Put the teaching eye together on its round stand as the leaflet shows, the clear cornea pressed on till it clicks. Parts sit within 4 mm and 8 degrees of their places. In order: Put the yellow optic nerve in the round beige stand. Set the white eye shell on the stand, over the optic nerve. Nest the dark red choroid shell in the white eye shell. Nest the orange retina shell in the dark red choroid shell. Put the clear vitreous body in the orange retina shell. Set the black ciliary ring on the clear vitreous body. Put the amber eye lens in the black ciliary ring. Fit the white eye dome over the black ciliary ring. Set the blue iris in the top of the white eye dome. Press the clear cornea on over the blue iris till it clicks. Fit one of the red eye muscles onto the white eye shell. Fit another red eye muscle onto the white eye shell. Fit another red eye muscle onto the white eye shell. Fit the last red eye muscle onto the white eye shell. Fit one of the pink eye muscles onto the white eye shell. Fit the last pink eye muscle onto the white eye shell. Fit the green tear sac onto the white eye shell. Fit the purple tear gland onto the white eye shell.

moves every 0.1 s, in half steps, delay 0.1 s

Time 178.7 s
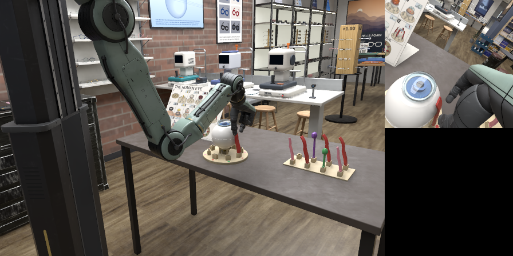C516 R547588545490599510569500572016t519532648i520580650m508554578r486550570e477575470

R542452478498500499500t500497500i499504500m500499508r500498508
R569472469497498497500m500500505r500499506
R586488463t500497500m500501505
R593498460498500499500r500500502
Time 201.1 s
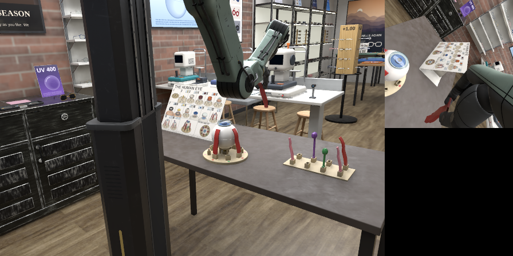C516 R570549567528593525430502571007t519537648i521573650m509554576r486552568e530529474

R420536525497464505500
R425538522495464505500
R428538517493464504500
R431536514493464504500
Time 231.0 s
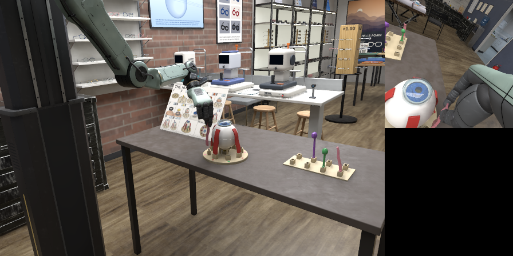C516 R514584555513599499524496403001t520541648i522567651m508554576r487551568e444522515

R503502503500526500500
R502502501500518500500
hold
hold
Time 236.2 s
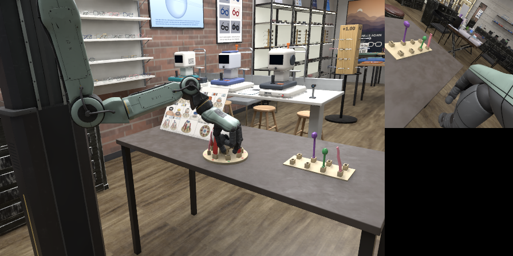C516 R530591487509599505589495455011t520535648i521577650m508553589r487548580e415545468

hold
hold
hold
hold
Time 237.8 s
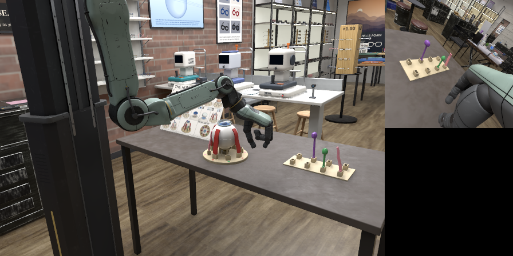C516 R563591503508599507598494480011t520535648i521577650m508553589r487548580e457545454

B561503549
B559503548
B557503546
R498500500 B553502542
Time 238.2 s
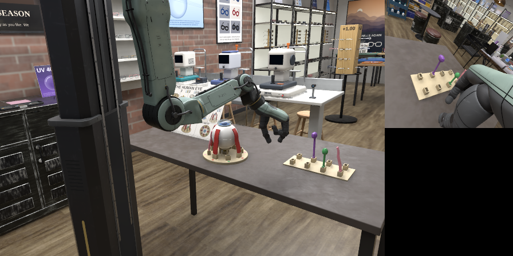C516 R580591515506599508600494496011t520535648i521577650m508553589r487548580e483545451

B548502538
B543502536
B537501530
B529501523
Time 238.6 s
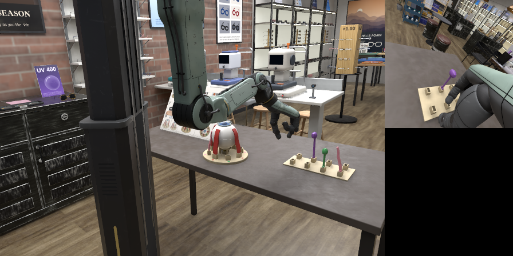C516 R592591526505599509600494506011t520535648i521577650m508553589r487548580e502545451

B521501517
R498498499 B513501510
hold
R498498499
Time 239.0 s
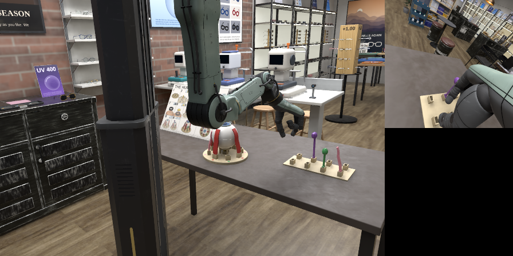C516 R596592529505599509599494510011t520535648i521577650m508553589r487548580e508545451

hold
hold
hold
hold
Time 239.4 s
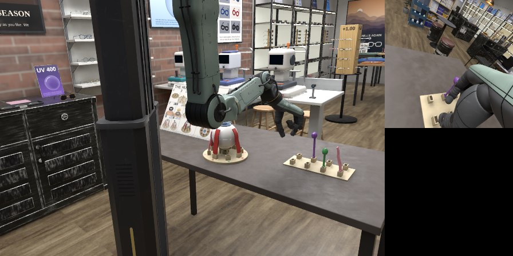C516 R595591529505599509599494510011t520535648i521577650m508553589r487548580e508545451

hold
hold
R519484483498492500500t500497500i500503500
R540468468496482501500i499504500
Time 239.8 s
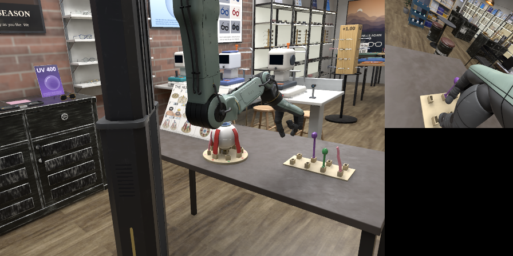C516 R597590528505600508599494513012t520534648i521578650m508553589r487548580e508545451

R554468459496474499500i499503500
R561478453494468499500
R561484453494466501500
R557488454496464501500
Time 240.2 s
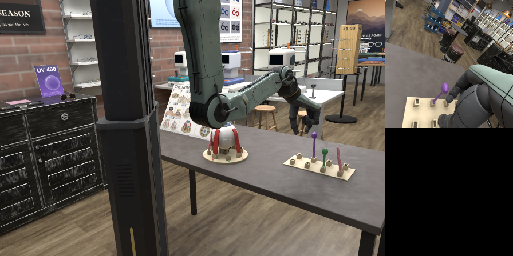C516 R609584518503600506593496535016t519532648i520580650m508553590r487548580e512545452

R556496452496464501500
R560500449498466500500
R561504447499466502500
R561508445499466502500
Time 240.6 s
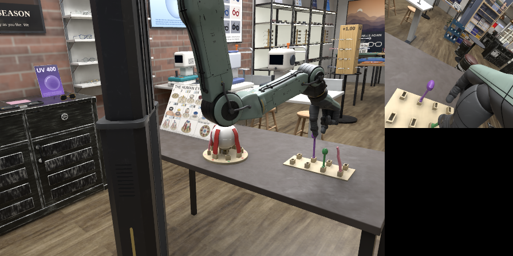C516 R622584507500600504580498560016t519532648i520580650m508553590r487548580e522544453

R557514446501470504500
R546522452501474504500
R526534471499484502500
R506542490
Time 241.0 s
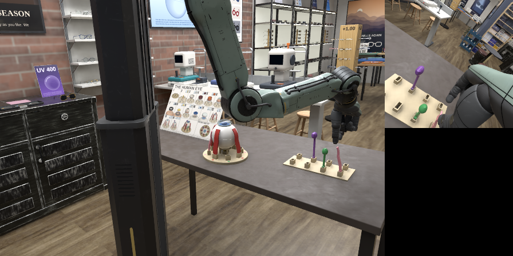C516 R632590497496600504567500574016t519532648i520580650m508553590r487548580e534541452

R498544500
R498540500
R500522500
R500506500
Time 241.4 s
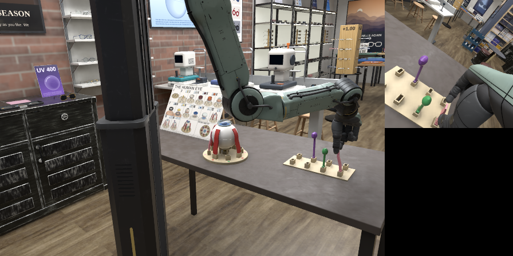C516 R632598497496600504567500574016t519532648i520580650m508553590r487548580e534541452

hold
hold
R498500499t500502500i500499500
R497502497t500505500i501496500
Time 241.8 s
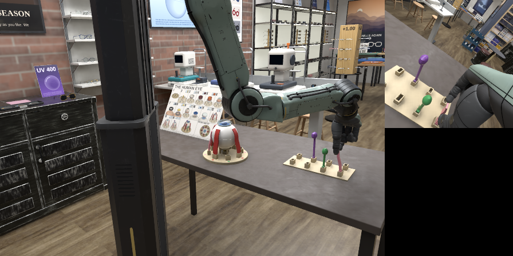C516 R632598497496600504567500574015t520532648i520580650m508553590r487548580e534541452

hold
Rt500504500i500496500
R500500500t500503500i500496500
Rt500503500i500496500
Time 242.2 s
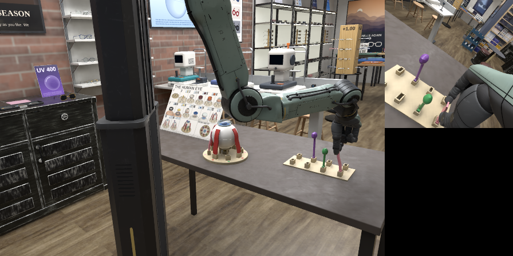C516 R632598497496600504568500574008t520537648i521576650m508553590r487548580e533541452

Rt500503500i501496500
Rt500503500i501496500
Rt499503500i500496500
Rt500504500i500496500
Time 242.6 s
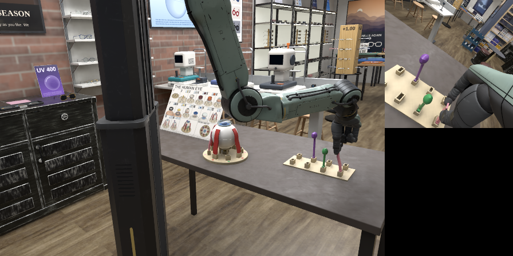C516 R632598497496600504568500574002t520541649i522571650m508553590r487548580e533541452

Rt500502499i500498499
R500498500t501507497i501492497m500500497r500500498
R500484500t501513496i502487495m500499496r500500496
R500466500t501514495i502487495
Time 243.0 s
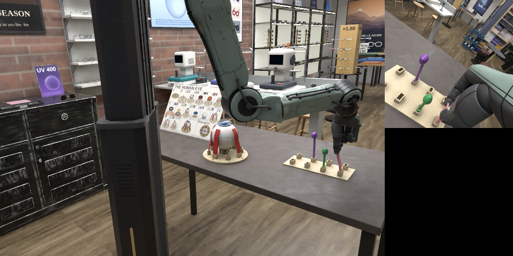C516 R632596497496600504568500574000t519542648i522569650m508553587r487549578e533541452

R498462500m500500496r500500496
R500466498t502513496i502487496m500500496r500500497
R500480500m500500496r500500497
Rm500500496r500501497
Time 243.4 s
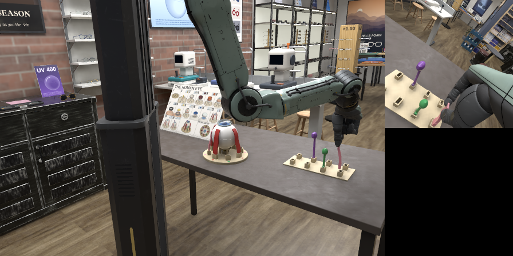C516 R632590497497600504568499574000t519543648i522569650m508552583r487549574e533541452

hold
Rt503513496m500500496r500501497
R500494500
R498468500500496498500m500501497r500501497
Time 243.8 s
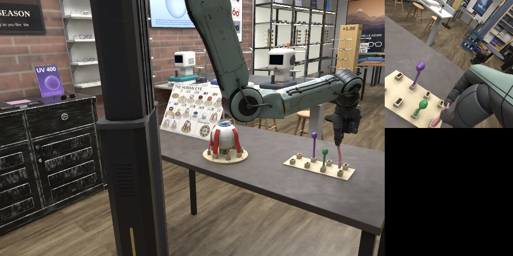C516 R632589497496600504568500574000t519542648i522569650m508553578r487550570e534541452

R493440504499492496500
R479422515497488495500
R462416530494486493500
R443428546494482493500
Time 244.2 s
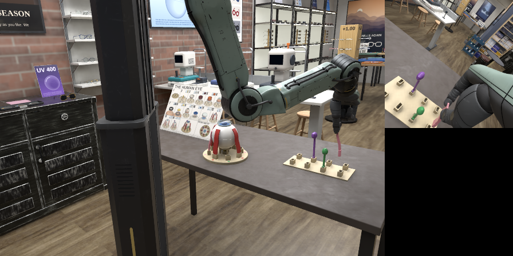C516 R627573500501600501561498579000t519542648i522569650m508554576r487551568e532541453

R431450557494476493500
R422472563497474497500
R417488567500474500500
R416502569503472503500
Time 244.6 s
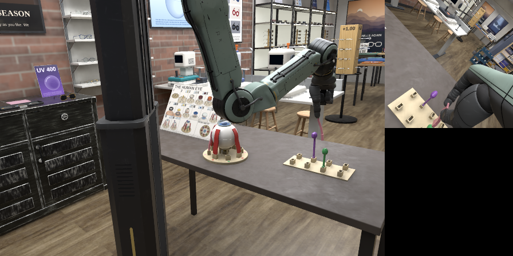C516 R611565513505600499546498589000t519542648i522569650m508554576r487551568e526543455

R417508569503472505500
R419514568504474507500
R420518570504476509500
R420522570504476509500
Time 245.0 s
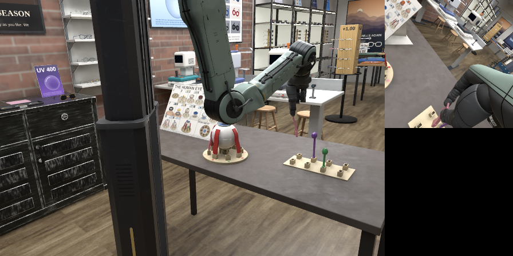C516 R593568529501600502527498596000t519542648i522569650m508554576r487551568e521544456

R419526568504476509500
R421528568505476511500
R423528567502478510500
R423528567502480510500
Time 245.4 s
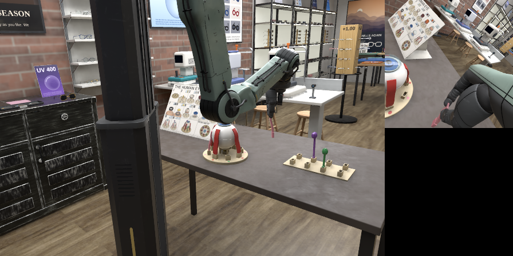C516 R575574544494600503510498599000t519542648i522569650m508554576r487551568e518544459

R421532566504482509500
R420536562504484507500
R423538555502486508500
R436538542501492506500
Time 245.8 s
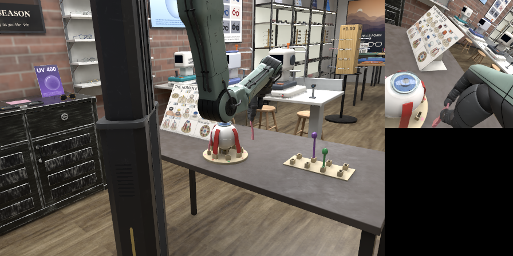C516 R560580556489599503499497600000t519542648i522569650m508554576r487551568e517544461

R453536529503496503500
R475522514
hold
hold
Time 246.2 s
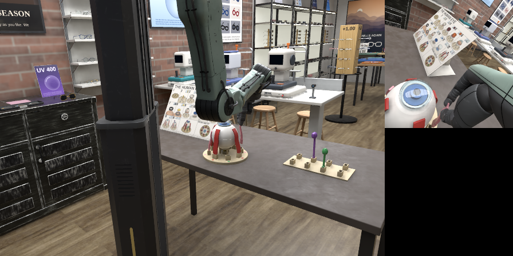C516 R551586561487599503496496600000t519542648i522569650m508554576r487551568e515544461

hold
hold
R499508496
R498514492500500502500
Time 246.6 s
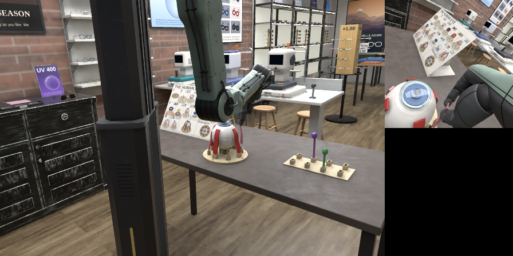C516 R551586561487599503496496600000t519542648i522569650m508554576r487551568e514544461

R500516490500502502500
R500514492
hold
R500502498
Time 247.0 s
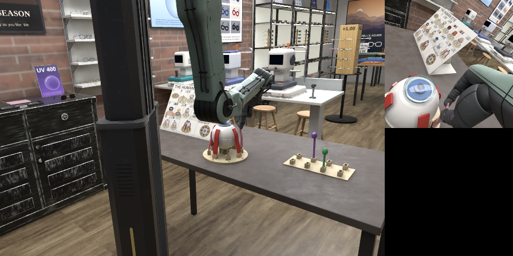C516 R551589559486599504497496600000t519542648i522569650m508554576r487551568e514544459

hold
hold
R500506498
R500512498
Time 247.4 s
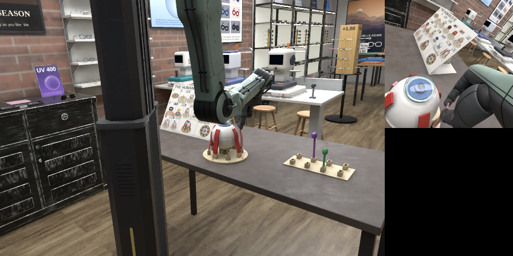C516 R551590559486599504497496600000t519542648i522569650m508554576r487551568e513544459

R500516500
R500518500
R500512500
hold
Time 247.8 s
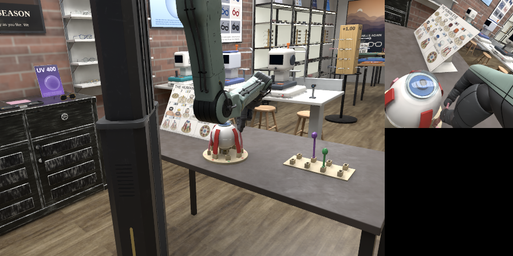C516 R551593559486599504497496600000t520542648i522569650m508554576r487551568e513544459

hold
R500512500
R500524500t502510497i502490496r500501500
R500520500t501503499i501497499
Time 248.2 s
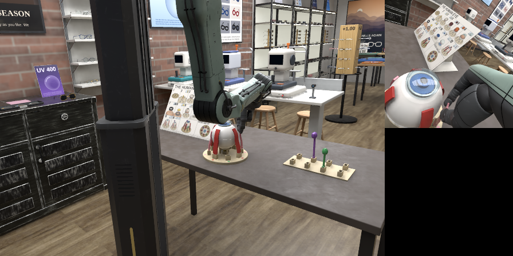C516 R551595559486599504497496600000t520542648i522569650m508554576r487551568e513544459

R500508500t499500500i500501500r500499500
Rt499499500r500499500
Ri499501500
Rt500499500
R502498500t500497500i500503500
R506480501t499494500i499506500m500500502r500499503
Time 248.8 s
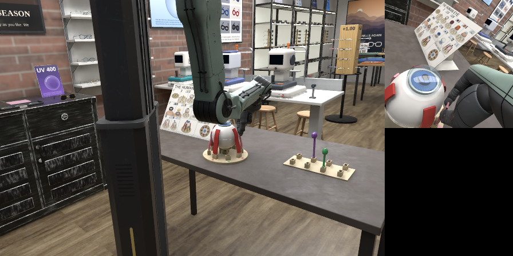C516 R551597559486599504497496600003t520540648i521571650m508554576r487550568e513544459

R516460498500502500500t500497500i500503500r500499506
R532452486500504500500t500496500i499504500m500499508r500499506
R547454471500508500500t500494501i499506500m500499505r500499507
R562472450500512498500t500492501i499508500r500499506
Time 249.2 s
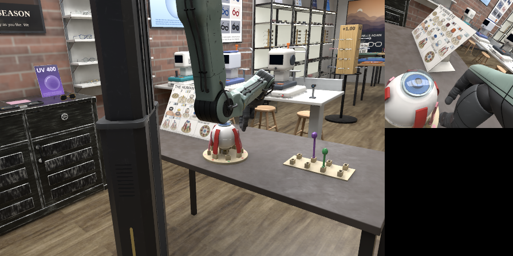C516 R556588557486599504499496600011t520535648i521577650m508553582r487549574e515544459

R575492435498516499500m500500503
R580502428498522499500t500497500r500500502
R579504426497524497500
R582504429497526497500m500500503
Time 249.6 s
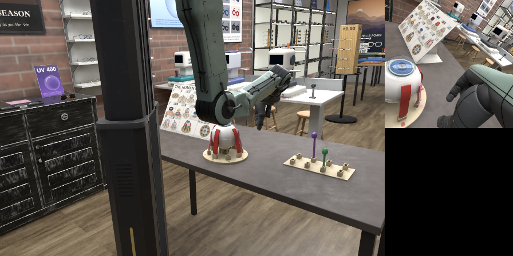C516 R573586543488599506514496599021t519528649i520584650m508552585r487548579e515545455

R583504433496528499500
R583506433496530499500m499500503
R585506433497532497500
R587506434497534497500m500500502
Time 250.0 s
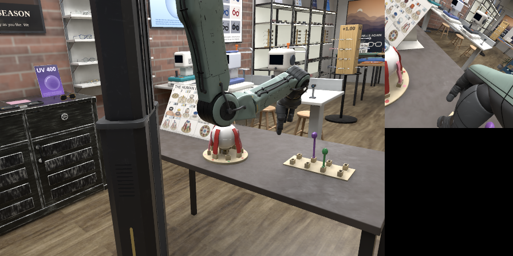C516 R591587528490599507535497594021t519528649i520584650m508552588r487548579e517544453

R588508436495532497500
R588508436495532495500
R590508438495532495500
R585512443495528495500
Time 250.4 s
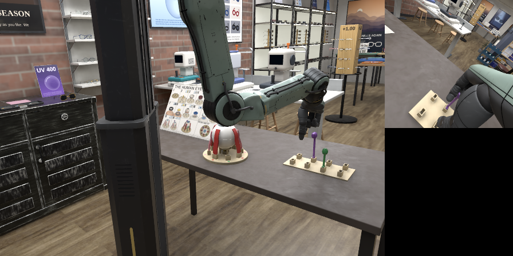C516 R611589513494600507557498582021t519528649i520584650m508552590r487548579e523543453

R575518452495522495500
R544530469495514497500
R514542489497506497500
R502546500
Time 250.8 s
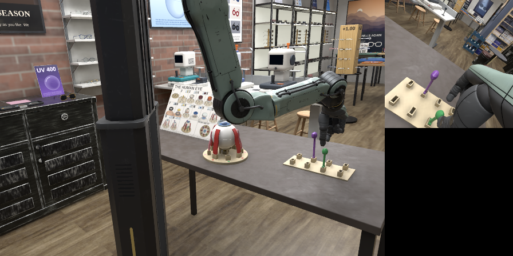C516 R624593505495600505567499574021t519528649i520584650m508552590r487548579e528542453

R499542502
R500524500
hold
R500502500
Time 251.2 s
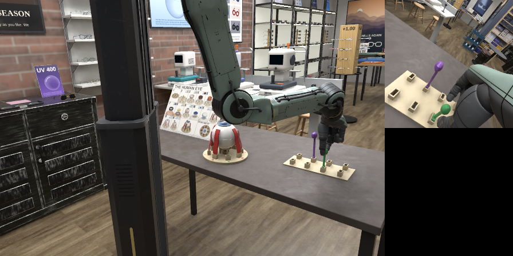C516 R624601505497600504568499574021t519528649i520584650m508552590r487548579e527543453

hold
Rt500502500i500498500
Rt500506500i500495500
R500502498i500495500
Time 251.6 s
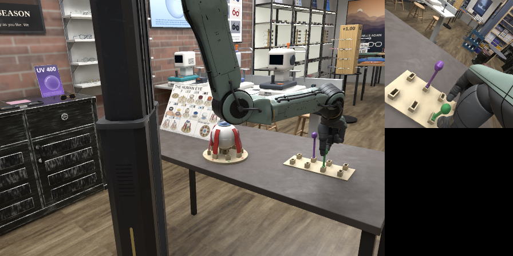C516 R624601505497600504568499573019t519529649i520583650m508552590r487548579e527543453

Rt500505500i500495500
Rt500504500i501495500
Rt500504500i501495500
Rt500504500i501495500
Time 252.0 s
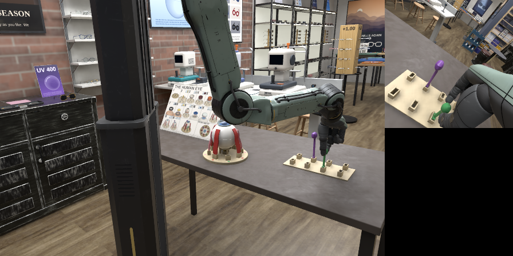C516 R624601505497600504568499573010t520536649i521577650m508552590r487548579e527543453

Rt500505500i500495500
Rt500503499i500496499m500500499
Rt501509497i501491497m500500497r500500498
Rt501514495i502486495m500499496r500500496
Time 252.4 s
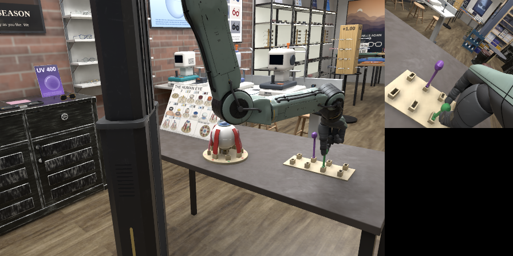C516 R624601505497600504568499573007t519537649i521574650m508552589r487548579e527543453

Rt501515495i502486495m500500496
R500496500t501516495i502485495m500500496r500500496
R500482500m500500496r500500497
R500468500m500500496r500500497
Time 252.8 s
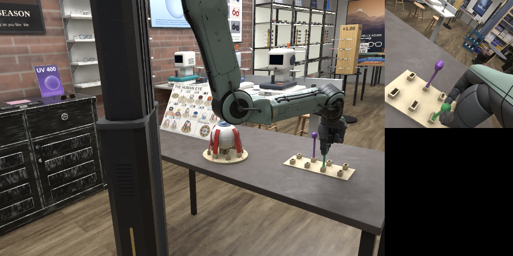C516 R624601505497600504568499573005t519538648i521573650m508552584r487548574e526543453

R500462500m500500496r500501497
R500466500
R500480500t502515496m500500496r500501497
hold
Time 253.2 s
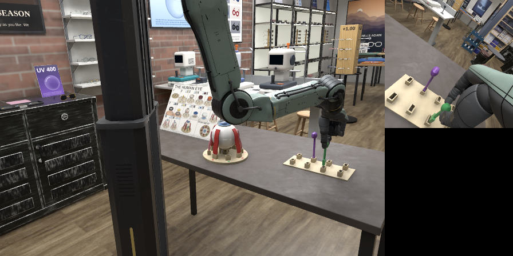C516 R624593505497600504568499573005t519538648i521573650m508552580r487549571e527543453

R500498500m500501497r500501498
hold
R496498501500502500500m500502499r500502499
R474492512500510500500
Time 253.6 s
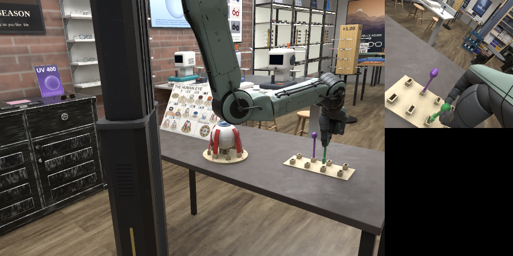C516 R624593505497600504568499573006t520538648i521573650m508553576r487550568e526543453

R446486525498518499500
R421486533497522497500
R408490538497524497500
R404494539498524499500
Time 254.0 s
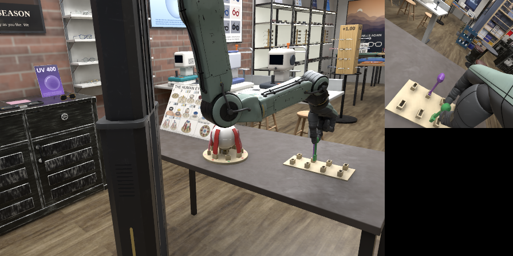C516 R611590510499600503578499563006t520538648i521573650m509554576r487552568e511545450

R406494536498524499500
R406496536500522500500
R406496536500520502500
R408496536500518502500
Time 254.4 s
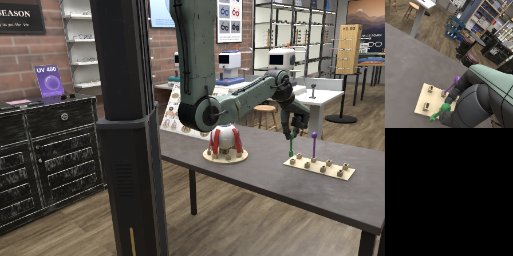C516 R589589518501600502588498548006t520538648i521573650m509554576r487552568e500545443

R410496536502518501500
R411498533502518501500
R415498532502518501500
R417498530503518503500
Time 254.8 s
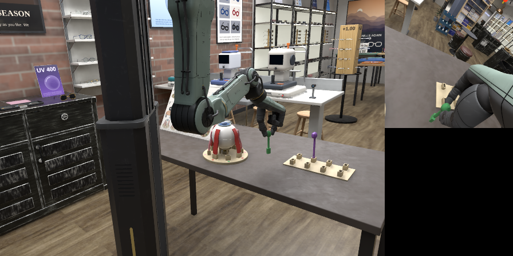C516 R569588526502600503594497535006t520538648i521573650m509554576r487552568e498545436

R415498530501518504500
R415500530501520504500
R415502532503522503500
R419504531503522503500
